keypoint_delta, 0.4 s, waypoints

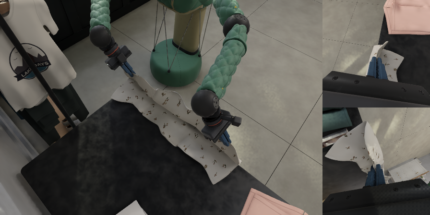R -125 738 672, 56 79 -24, 66 -24 72, 3. L 256 726 327, 52 81 -27, -66 18 -73, 3. Camera 1680, 1 84 55, 100 -2 0

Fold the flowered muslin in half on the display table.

R489517487469502468464513462 L485522483466496462460508456
